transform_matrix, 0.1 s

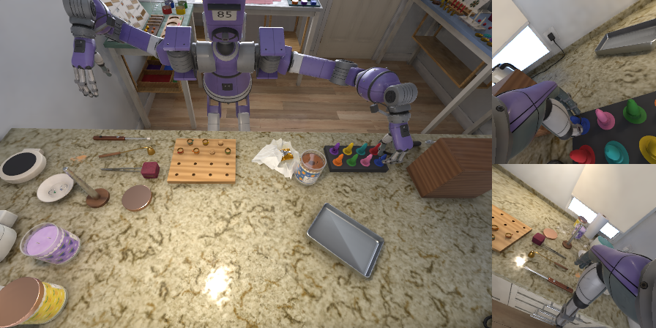R 297 -437 207, 0 0 -100, 99 -12 0, 96, tips 15 -12 123, 21 106 124, 4 106 125, -13 107 122. L 540 577 64, 0 0 -100, -97 -26 0, 19, tips 15 -29 125, 24 -63 126, 6 -64 125, -10 -43 55. Base. Camera 1003 16 694, -57 6 -82, 5 100 4
right matrix: 0.122 0.993 0.004 0.297 0.993 -0.122 0.003 -0.437 0.004 0.004 -1.000 0.207; gripper: 0.096; thumb: 0.015 -0.012 0.123; index: 0.021 0.106 0.124; middle: 0.004 0.106 0.125; ring: -0.013 0.107 0.122
left matrix: 0.257 -0.966 0.000 0.540 -0.966 -0.257 0.001 0.577 -0.001 0.000 -1.000 0.064; gripper: 0.019; thumb: 0.015 -0.029 0.125; index: 0.024 -0.063 0.126; middle: 0.006 -0.064 0.125; ring: -0.010 -0.043 0.055
base: 0.000 0.000 0.000

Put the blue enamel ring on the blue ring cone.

right matrix: 0.122 0.993 0.004 0.297 0.993 -0.122 0.004 -0.437 0.004 0.004 -1.000 0.207
left matrix: 0.228 -0.974 0.001 0.535 -0.974 -0.228 0.002 0.568 -0.001 -0.001 -1.000 0.094; gripper: 0.035; thumb: 0.015 -0.021 0.125; index: 0.024 -0.074 0.126; middle: 0.006 -0.073 0.126; ring: -0.010 -0.041 0.060
